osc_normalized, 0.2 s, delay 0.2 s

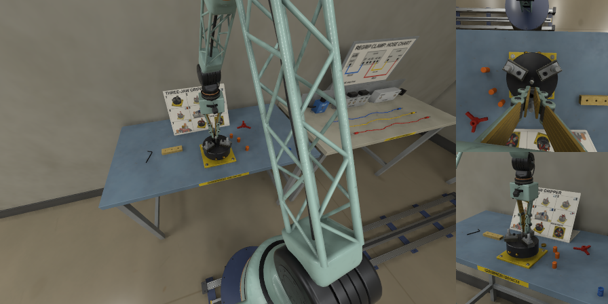R 741 90 147, 1 -1 -100, 10 99 -1, 11. Camera 56 190 745, 65 -17 -74, -26 -97 0

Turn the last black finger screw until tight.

[0.015, 0.019, 0.000, -0.003, -0.003, -0.464, 1.00]
